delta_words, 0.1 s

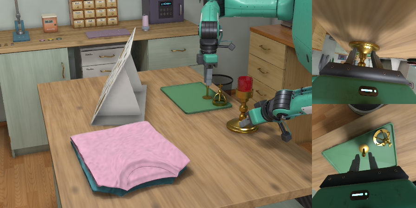R 199 569 1619, 0 100 0, 13 0 -99, 27. L 307 613 1312, -34 61 72, -91 0 -42, 45. Camera 646, -1 38 92, 100 2 0

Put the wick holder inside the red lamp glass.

R left 2 down 7 tipaway 0 L down 7 tipnear 1 close 1
